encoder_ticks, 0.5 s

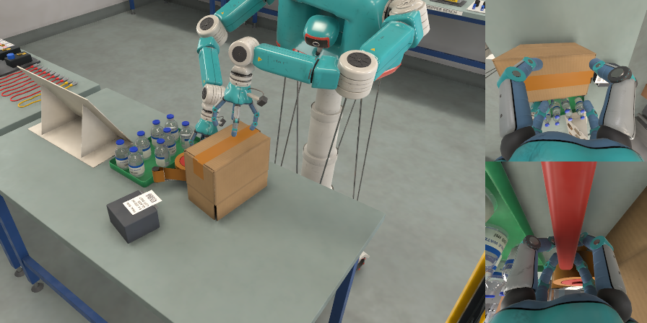R joints 54 27 -80 75 44 -53 10, 514 -116 63, 35 11 -93, 44 86 27, 27, tips 0 -20 122, 20 0 122, 0 20 122, -21 0 122. L joints 74 31 -63 82 69 -91 -65, 539 111 309, 18 2 -98, 59 80 12, 90, tips 0 52 123, 52 0 123, 0 -52 123, -51 0 123. Torso joints 643. Base. Camera 1154 938 969, -49 -62 -61, -79 61 1
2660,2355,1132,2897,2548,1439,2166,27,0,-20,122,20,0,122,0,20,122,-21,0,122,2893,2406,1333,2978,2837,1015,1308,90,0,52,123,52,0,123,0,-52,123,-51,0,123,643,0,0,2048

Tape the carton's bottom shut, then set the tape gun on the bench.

2632,2318,1123,2826,2517,1485,2159,12,-1,3,109,-14,8,98,-5,-22,83,20,6,85,2893,2407,1333,2980,2837,1015,1309,90,0,52,123,52,0,123,0,-52,123,-52,0,123,643,0,0,2048
